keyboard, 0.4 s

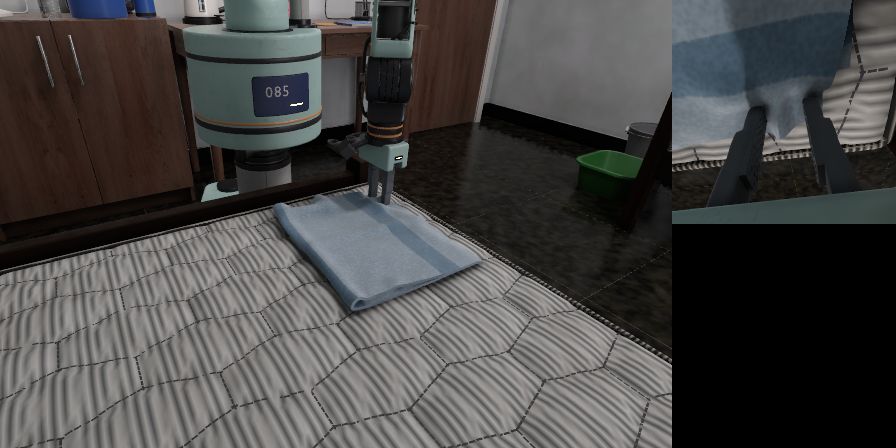R 90 361 717, 0 100 0, -54 0 84, 29. Camera 914, 1 50 87, 100 -2 0

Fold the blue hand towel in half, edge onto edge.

> d3 f4 s5 x19
